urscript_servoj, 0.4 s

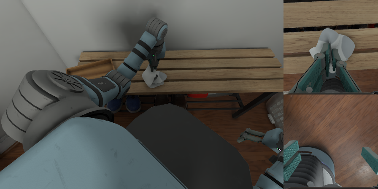R joints 32 0 83 0 -115 0, 454 -212 490, 0 0 -100, 0 -100 0, 120. L joints 33 20 90 15 -115 40, 465 337 540, 12 7 -99, 67 -74 3, 4. Torso joints 13. Camera 82 47 1079, 36 35 -86, 69 -72 -1
servoj([0.5552, -0.0011, 1.4541, -0.0033, -1.9990, -0.0007]) # right
rq_move(0) # right
servoj([0.5729, 0.3414, 1.5658, 0.2585, -2.0054, 0.6992]) # left
rq_move(247) # left
set_torso([0.013])

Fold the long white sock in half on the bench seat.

servoj([0.5559, 0.0000, 1.4517, -0.0007, -1.9982, -0.0002]) # right
servoj([0.5847, 0.3085, 1.5526, 0.2073, -2.0009, 0.6575]) # left
rq_move(255) # left
